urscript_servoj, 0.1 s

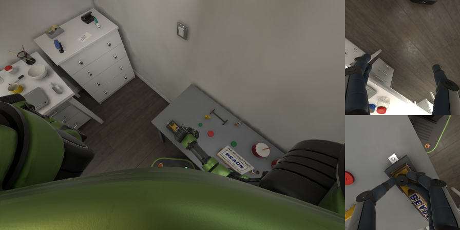R joints -42 -12 87 -37 -91 -65, 315 -100 67, 0 0 -100, -37 93 0, 21, tips 0 -22 145, 12 17 146, -12 16 146. L joints 65 31 64 -38 -110 -74, 251 742 262, 0 0 -100, -100 0 0, 126, tips 0 75 145, 12 -74 147, -12 -74 147. Torso joints 828. Base. Camera 91 8 1029, 39 3 -92, 8 -100 0
servoj([-0.7275, -0.2129, 1.5226, -0.6466, -1.5866, -1.1405]) # right
rq_move(213) # right
set_thumb([0.000, -0.022, 0.145]) # right
set_index([0.012, 0.017, 0.146]) # right
set_middle([-0.012, 0.016, 0.146]) # right
servoj([1.1374, 0.5486, 1.1241, -0.6714, -1.9248, -1.2962]) # left
rq_move(0) # left
set_thumb([0.000, 0.075, 0.145]) # left
set_index([0.012, -0.074, 0.147]) # left
set_middle([-0.012, -0.074, 0.147]) # left
set_torso([0.828])
set_base([0.000, 0.000, 0.0000])

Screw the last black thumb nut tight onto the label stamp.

servoj([-0.7377, -0.3116, 1.6095, -0.7296, -1.2407, -1.5410]) # right
rq_move(205) # right
set_index([0.012, 0.019, 0.146]) # right
set_middle([-0.012, 0.019, 0.146]) # right
servoj([1.1374, 0.5477, 1.1258, -0.6716, -1.9256, -1.2968]) # left
set_base([0.000, 0.000, 0.0002])
